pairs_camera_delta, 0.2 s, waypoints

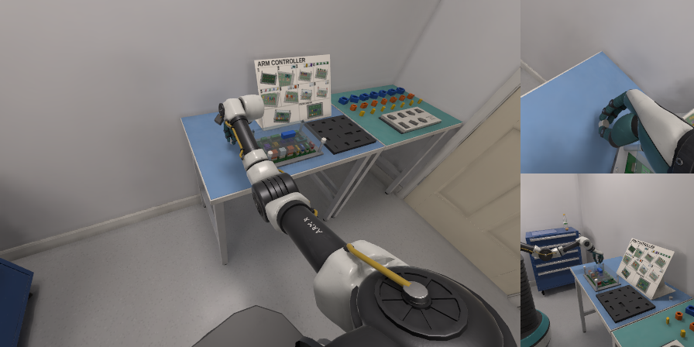R -115 -138 826, -9 67 74, -54 -65 53, 9, tips 15 34 124, 24 56 125, 5 59 125, -10 41 56, -22 41 51. Base. Head -36 40. Camera 574, 9 -68 -73

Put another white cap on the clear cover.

position x=+5 y=-17 z=-17 rotation rx=-0.1 ry=+0.0 rz=-0.1 grip=-9 thumb thumb_x=+2 thumb_y=+23 thumb_z=-9 index index_x=-3 index_y=-13 index_z=-5 middle middle_x=+0 middle_y=-12 middle_z=-6 ring ring_x=+0 ring_y=+1 ring_z=-1 little little_x=+0 little_y=+1 little_z=-1
